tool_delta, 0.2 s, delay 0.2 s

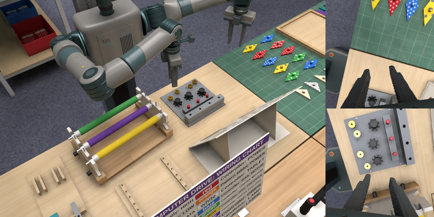R -3 865 899, 0 100 0, 22 0 -97, 44. L 304 843 1122, 0 100 0, 86 0 -51, 45. Base. Camera 1902, -4 76 65, 100 6 0

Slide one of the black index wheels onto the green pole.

R519489563499501470504 L500500500500500500500 B500500500
